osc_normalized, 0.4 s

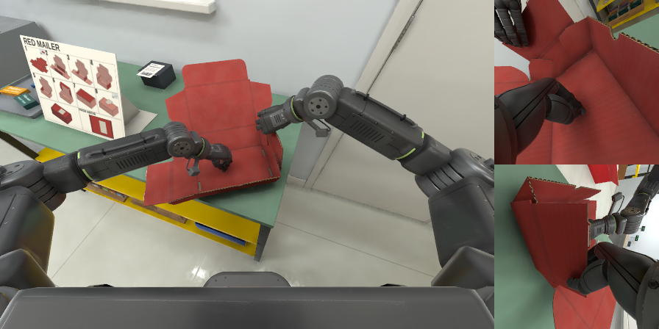R 545 -66 896, 70 7 -71, -34 91 -24, 7, tips 13 28 104, 17 47 105, 4 47 105, -9 44 100, -23 44 91. L 473 77 773, 1 0 -100, -42 91 -1, 0, tips 11 -40 102, 17 -37 104, 5 -40 104, -10 -42 103, -23 -69 92. Base. Head 0 54. Camera 124 0 1285, 58 0 -81, 0 -100 0

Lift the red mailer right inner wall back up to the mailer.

[0.019, -0.133, 0.053, 0.307, 0.069, -0.011, -0.20, 0.002, -0.123, -0.004, 0.000, 0.083, 0.000, 0.000, 0.086, 0.006, -0.007, 0.106, 0.010, 0.001, 0.098, -0.002, 0.000, -0.002, 0.000, 0.000, 0.000, 0.000, 1.00, 0.000, 0.000, 0.000, 0.000, 0.000, 0.000, 0.000, 0.000, 0.000, 0.000, 0.000, 0.000, 0.000, 0.000, 0.000, 0.000, 0.000, 0.000, 0.000, 0.000]
